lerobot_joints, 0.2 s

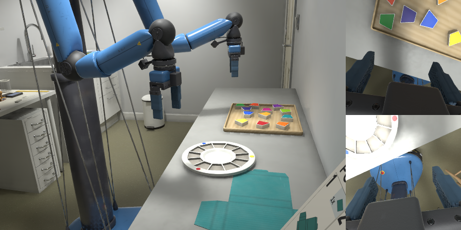R joints -12 4 110 0 -113 12, 439 -142 197, 0 0 -100, 0 -100 0, 94. L joints 32 11 100 0 -111 -8, 434 439 198, 0 0 -100, 42 -91 0, 94. Torso joints 845. Camera 910 -866 474, -50 80 -32, 86 51 -6
{"right_j1.pos": -11.6, "right_j2.pos": 3.6, "right_j3.pos": 109.7, "right_j4.pos": 0.1, "right_j5.pos": -113.2, "right_j6.pos": 11.7, "right_grip.pos": 100, "left_j1.pos": 32.3, "left_j2.pos": 11.4, "left_j3.pos": 99.8, "left_j4.pos": 0.1, "left_j5.pos": -111.0, "left_j6.pos": -7.7, "left_grip.pos": 100, "t1.pos": 845.0}

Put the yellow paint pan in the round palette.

{"right_j1.pos": -11.6, "right_j2.pos": 3.6, "right_j3.pos": 109.7, "right_j4.pos": 0.0, "right_j5.pos": -113.3, "right_j6.pos": 11.7, "right_grip.pos": 100, "left_j1.pos": 35.9, "left_j2.pos": 10.4, "left_j3.pos": 101.1, "left_j4.pos": 0.1, "left_j5.pos": -111.3, "left_j6.pos": -8.7, "left_grip.pos": 100, "t1.pos": 845.0}
